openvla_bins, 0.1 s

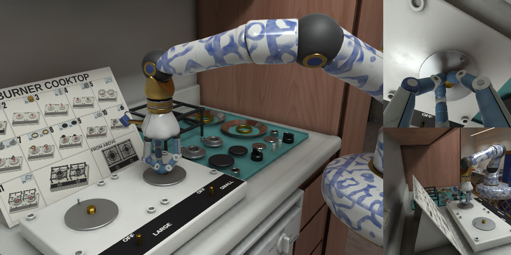R -73 99 867, 0 93 36, 71 -25 66, 5, tips 0 -9 145, 10 2 145, -10 -8 141. Base. Camera 472, -2 -93 -36

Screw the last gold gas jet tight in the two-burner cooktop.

128 128 128 128 128 128 0 128 125 130 134 128 131 124 126 129 128 128 128
